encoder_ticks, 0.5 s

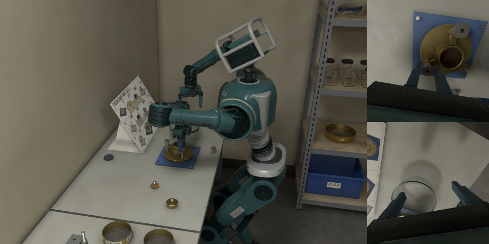R joints 125 57 -125 124 -77 76 -71, 369 -235 140, 0 0 -100, -75 -66 0, 110. L joints 108 37 -113 132 93 -71 91, 308 114 87, 0 0 -100, -3 -100 0, 32. Torso joints 343. Base. Camera -175 1576 989, 28 -85 -45, -95 -30 -1
3472,2694,629,3462,1175,2916,1242,110,3273,2467,760,3552,3102,1237,3078,32,343,0,0,2048

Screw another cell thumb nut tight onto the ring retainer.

3473,2694,629,3462,1176,2917,1243,110,3283,2464,752,3553,3104,1244,3763,0,343,0,0,2048
